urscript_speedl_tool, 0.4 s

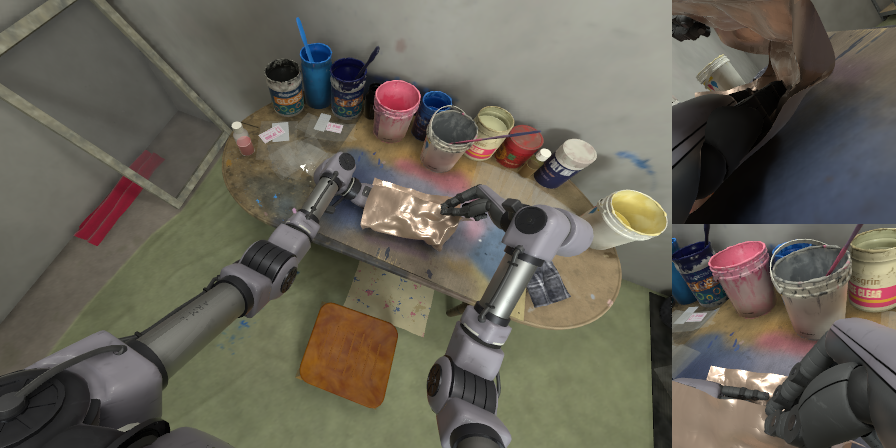R 263 565 305, -72 69 10, 30 17 94, 0, tips 16 40 125, 21 51 126, 5 49 127, -12 43 56, -28 40 51. L 140 741 356, 37 92 -12, -86 39 32, 29, tips 56 -104 74, 30 -143 97, 5 -154 102, -20 -145 98, -45 -123 84. Base. Camera 1197, 0 91 42, 100 0 0

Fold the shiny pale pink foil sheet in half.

speedl(in_tool([-0.057, 0.154, 0.056, 0.32, 0.00, 0.33]), a=5) # right
rq_move(255) # right
set_thumb([0.000, 0.000, 0.000]) # right
set_index([0.000, 0.000, 0.000]) # right
set_middle([0.000, 0.000, 0.000]) # right
set_ring([0.000, 0.000, 0.000]) # right
set_little([0.000, 0.000, 0.000]) # right
speedl(in_tool([0.000, 0.000, 0.000, 0.00, 0.00, 0.00]), a=5) # left
rq_move(217) # left
set_thumb([0.000, 0.000, 0.000]) # left
set_index([0.000, 0.000, 0.000]) # left
set_middle([0.000, -0.002, -0.003]) # left
set_ring([0.000, 0.000, 0.000]) # left
set_little([0.000, 0.000, 0.000]) # left
set_base([0.000, 0.000, 0.000])
